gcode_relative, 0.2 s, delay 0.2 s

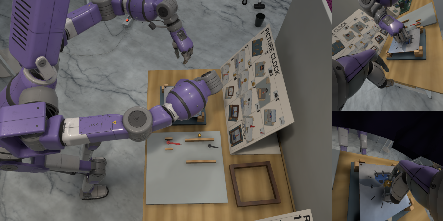R 584 -36 37, 0 0 -100, -68 74 0, 13, tips 17 27 106, 18 67 108, 7 44 74, -10 40 66. L 616 151 77, 0 -1 -100, -49 87 -1, 16, tips 15 -25 125, 15 -68 125, 6 -43 74, -10 -41 66. Base. Camera 441 -651 1043, 6 50 -86, 98 -18 -4

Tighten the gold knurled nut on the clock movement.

T1 G91 G1 X0.0 Y0.0 Z0.0 A-0.1 B0.0 C-14.7 S5.1
T1 M100 (index) 1.0 -1.0 0.1
T2 G91 G1 X0.0 Y0.0 Z0.0 A0.0 B0.0 C0.0 S15.4
